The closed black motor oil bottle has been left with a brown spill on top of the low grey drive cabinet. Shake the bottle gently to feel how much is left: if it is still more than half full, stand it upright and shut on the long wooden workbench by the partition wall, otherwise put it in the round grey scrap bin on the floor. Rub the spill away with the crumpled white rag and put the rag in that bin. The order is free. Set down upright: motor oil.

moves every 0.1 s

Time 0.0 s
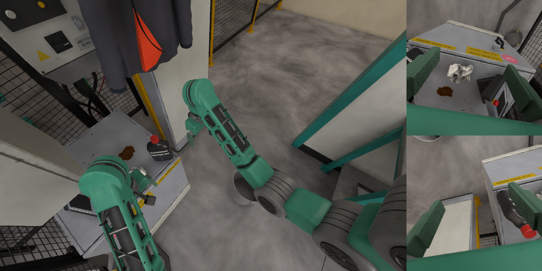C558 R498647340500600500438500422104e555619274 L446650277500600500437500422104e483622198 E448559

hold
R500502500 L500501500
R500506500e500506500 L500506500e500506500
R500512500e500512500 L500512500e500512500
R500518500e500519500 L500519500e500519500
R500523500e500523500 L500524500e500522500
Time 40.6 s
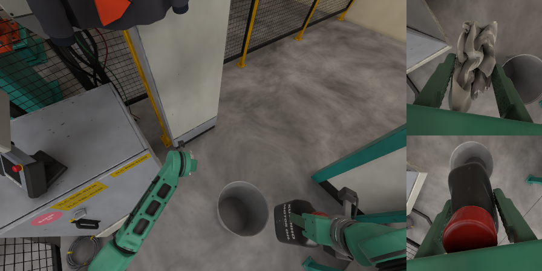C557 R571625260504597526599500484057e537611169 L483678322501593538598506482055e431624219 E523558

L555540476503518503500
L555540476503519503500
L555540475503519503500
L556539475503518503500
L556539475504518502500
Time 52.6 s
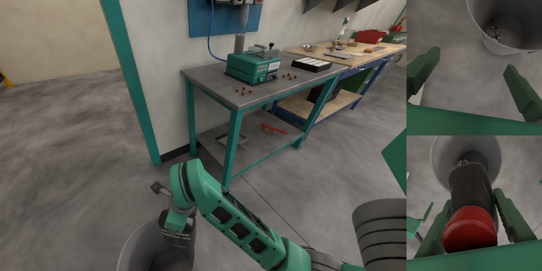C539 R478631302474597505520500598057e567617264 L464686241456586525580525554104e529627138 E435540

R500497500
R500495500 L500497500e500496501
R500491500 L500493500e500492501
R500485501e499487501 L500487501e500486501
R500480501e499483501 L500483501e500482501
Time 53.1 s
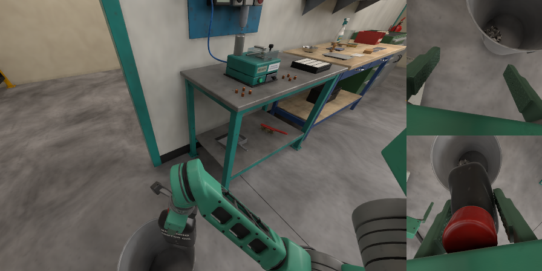C539 R478631302474597505520500598057e567617264 L464686240457586525580525554104e529627138 E435540

R500476501e499477500 L499478501e500478501
R500472500e500472500 L499474500e500473501
R500469500e500469500 L499470500e500471501
R500464500e498468501 L500467500e500471501
R499466500e498470501 L500469500e500473501
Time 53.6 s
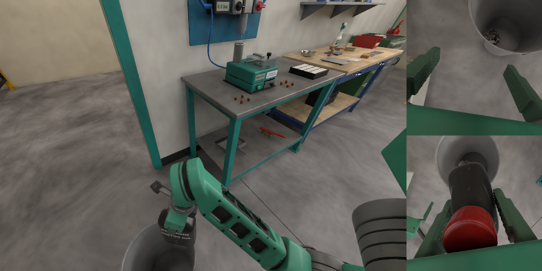C539 R478629302475597505520500598057e567617264 L464685240457586525580525554104e529626138 E435540

R499467501e498471501 L500470501e499473501
R499471501e500473500 L500473501e499473501
R500472501e500473500 L500474501e499474501
R500473500e500474500 L500474500e500474501
R500472500e500474500 L499474500e500475501
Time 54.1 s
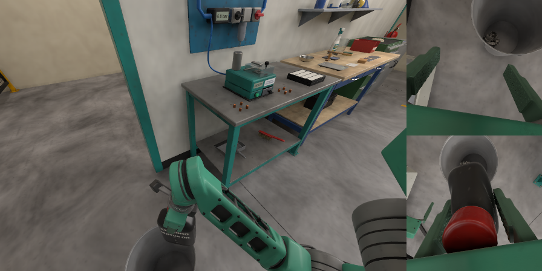C539 R478628302474597505520500598057e567616265 L464684241456586525581525554104e529626138 E435540

R500473500e500474500 L499475500e500475501
R500473501e500474500 L499476501e499475501
R500473501e500474500 L500475501e499475501
R500473501e500474500 L500475501e499475501
R500473500e500474500 L500475500e500475501
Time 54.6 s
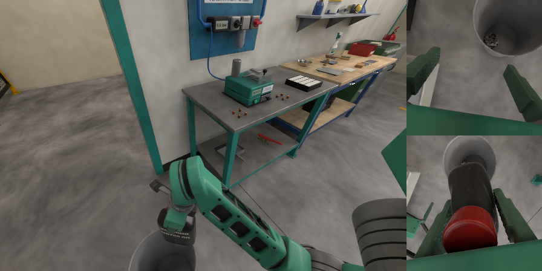C539 R478628302474597505520500598057e567616265 L464684241456586525580525554104e529626138 E435540

R500473500e500474500 L500475500e500475501
R500472500e499474500 L500475500e500475501
R500473500e499474500 L500475501e500475501
R500473501e500475500 L499475501e500475501
R500473500e500474500 L500475500e500475501
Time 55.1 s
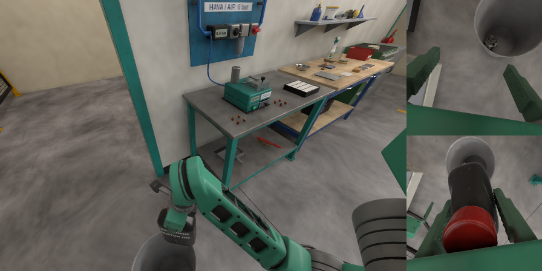C539 R478628302474597505520500598057e567616264 L464683241456586525581525554104e529626138 E435540

R500473500e500474500 L500476500e500475501
R500474500e500474500 L500476500e500475501
R500473501e499474500 L499475500e500475501
R500473501e499474500 L499475501e500475501
R500474501e500475500 L500477501e500476501
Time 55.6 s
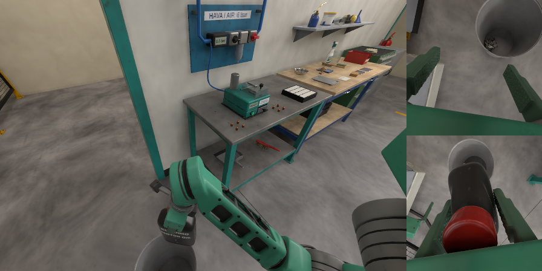C539 R478628302474597505520500598057e567616264 L464684241456586525581525554104e529626138 E435540

R500478500e501477500 L500480501e499477501
R500483500e501481500 L500485500e500480501
R500488500e500487500 L500490500e500487501
Le500493501
hold
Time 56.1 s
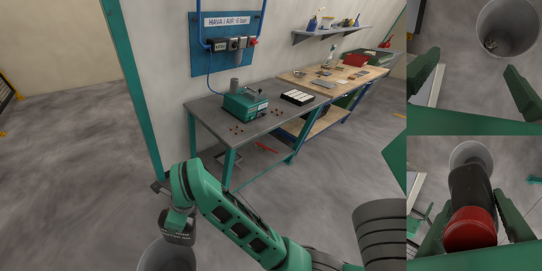C539 R478630302474597505520500598057e568617264 L464685241457587525581525554104e529626138 E435540

R500497500 L499499500500500500500
L499499500
hold
hold
B499499501
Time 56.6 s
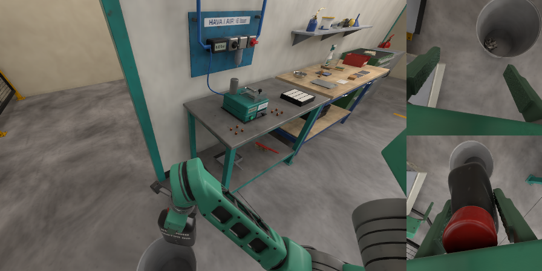C539 R478630302474597505520500598057e568617264 L464685241457587525581525554104e529626138 E435540

B496495502
B491488503
B485480505
B480473507
B475466508
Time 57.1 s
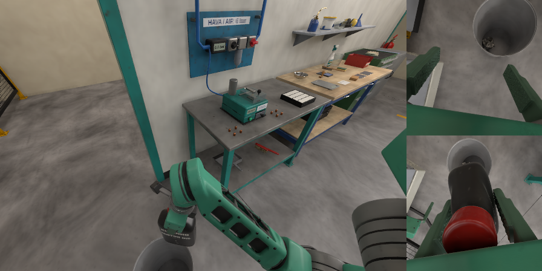C539 R478630302474597505520500598057e568617264 L464685240457587525581525554104e529626138 E435540

B470460510
B467455511
B464451512
B461447513
B459444515
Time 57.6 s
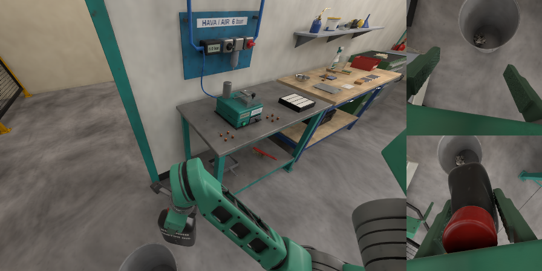C539 R478630302474597505520500598057e568617264 L464685241457587525581525554104e529626138 E435540

B457441516
B455440516
B455440515
B455439515
L501500501 B458441514
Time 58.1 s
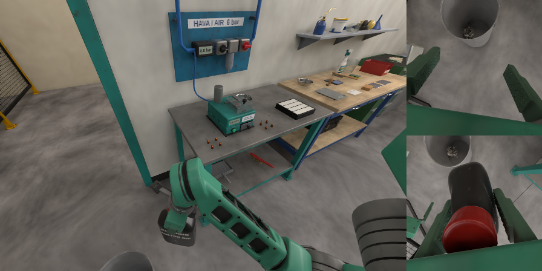C540 R478630302474597505520500598057e567617264 L464685240457587525581525554104e529626138 E435540

B459444514
B461447514
B463451513
B467455512
B471460510
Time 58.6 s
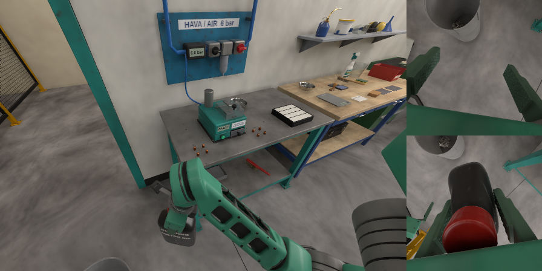C539 R478630302475597505520500598057e567617264 L464685241457587525581525554104e528626138 E435540

B474466509
B478473507
B483481505
B488488503
hold
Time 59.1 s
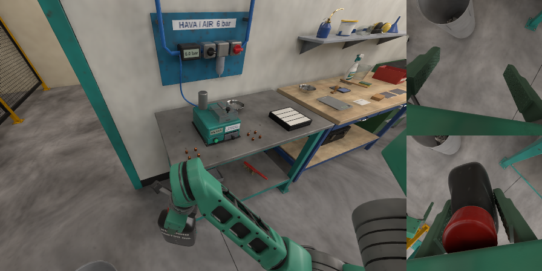C539 R478630302474597505520500598057e567617264 L464685241457587525581525554104e529626138 E435540

B497498501
B497497500
B493493500
B490489500
B486486501
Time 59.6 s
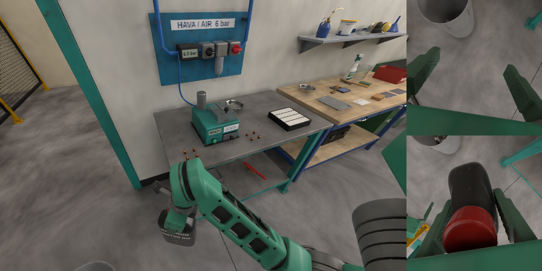C539 R478630302474597505520500598057e568617264 L464685240457587525581525554104e529626138 E435540

B483483501
B479480501
B476477501
B474475502
B471472502
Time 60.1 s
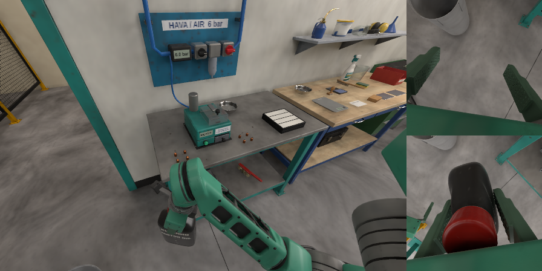C539 R478630302474597505520500598057e569617265 L464685241457587525581525554104e531626139 E435540

B468470502
B465467501
B463464502
B460461502
B458459502
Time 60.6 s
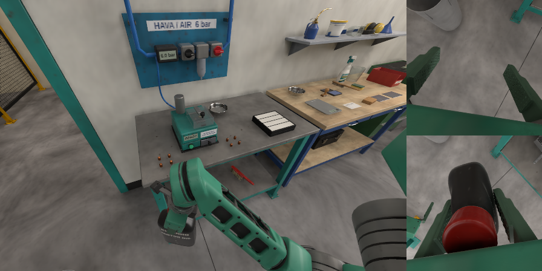C539 R478630302474597505520500598057e570617265 L464685240457587525581525554104e531626139 E435540

B455456502
B454455502
B452454502
B450452503
B448449503
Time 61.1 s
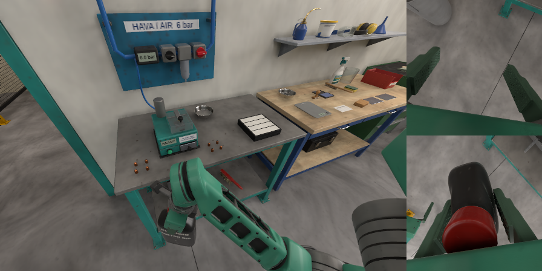C540 R477630302474596505520500598057e568617264 L464685240457586525581525554104e529626138 E435540

B447448503
B446448502
B445447503
B444446503
B444445503
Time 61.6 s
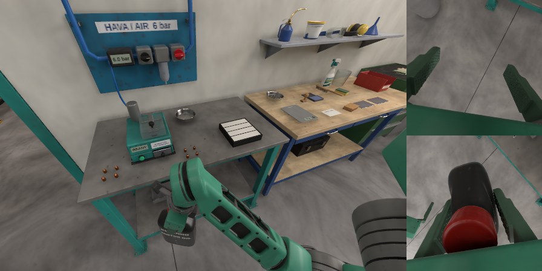C540 R478630302474597505520500598057e568617264 L464685240457587525581525554104e529626138 E435540

B443445503
B443445503
B443445503
B443444503
B443444503
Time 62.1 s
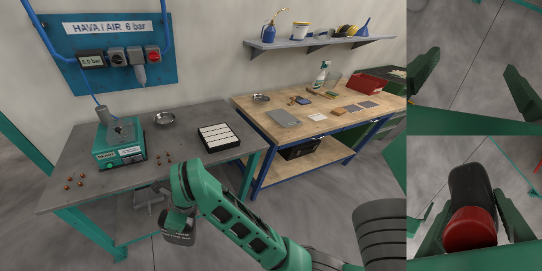C539 R478630302474597505520500598057e568617264 L464685240457587525581525554104e529626138 E435540

B442444502
B444446502
B445447503
B446447503
B446448503
